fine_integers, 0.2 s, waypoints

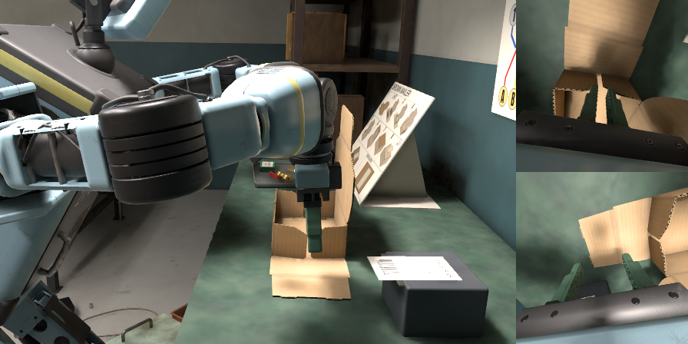R 516 -205 953, 8 0 -100, 6 100 0, 64. L 538 116 929, 9 -11 -99, 99 -6 10, 15. Base. Camera 422 -941 1253, 1 97 -26, 100 0 1
51638,-20477,95334,966,30570,-17,6430,53777,11607,92924,21868,20471,-130,1470,0,0,0

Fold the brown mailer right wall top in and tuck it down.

51624,-24477,93334,1004,30858,-31,6430,53991,11637,91992,21948,20518,-147,1700,25,32,-3
